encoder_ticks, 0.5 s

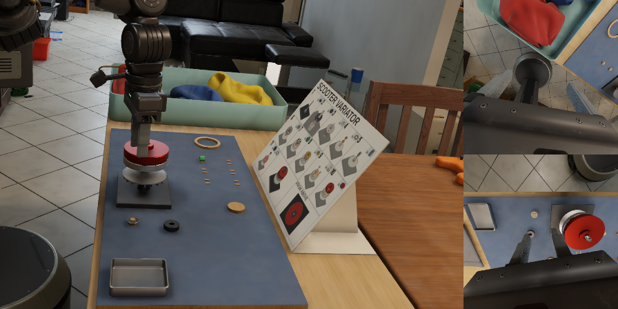R joints 26 126 -42 111 -67 26 104, 224 -659 181, 0 0 -100, 15 99 0, 41. L joints 150 -3 -113 102 -47 53 -156, 386 -28 324, 0 0 -100, 0 -100 0, 110. Torso joints 594. Base. Camera -190 -1580 623, 52 75 -40, 85 -52 13
2340,3484,1567,3309,1284,2342,3231,41,3758,2012,767,3212,1514,2652,276,110,594,0,0,2048

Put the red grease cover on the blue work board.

2267,3457,1754,3430,1254,2331,3494,45,3758,2013,767,3212,1514,2651,276,110,594,0,0,2048
